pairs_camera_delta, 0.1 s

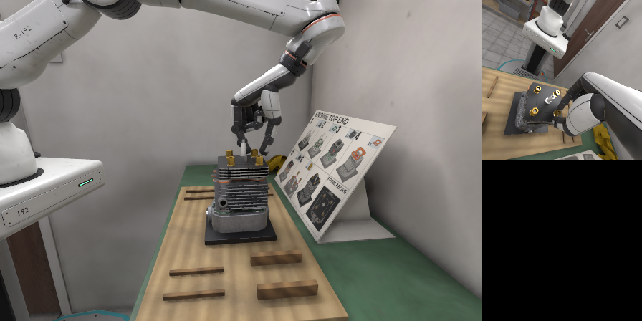R 35 -33 617, 2 96 29, -94 -8 35, 8, tips 22 45 177, 22 87 178, 10 63 92, -14 60 82, -31 58 74. Base. Camera 1144, -1 -96 -28

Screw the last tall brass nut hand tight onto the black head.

position x=-1 y=+2 z=-1 rotation rx=-1.4 ry=-24.2 rz=-6.6 grip=+1 thumb thumb_x=+0 thumb_y=-1 thumb_z=+0 index index_x=-1 index_y=+1 index_z=+0 middle middle_x=-1 middle_y=-1 middle_z=+7 ring ring_x=+0 ring_y=-2 ring_z=+6 little little_x=+1 little_y=-2 little_z=+5
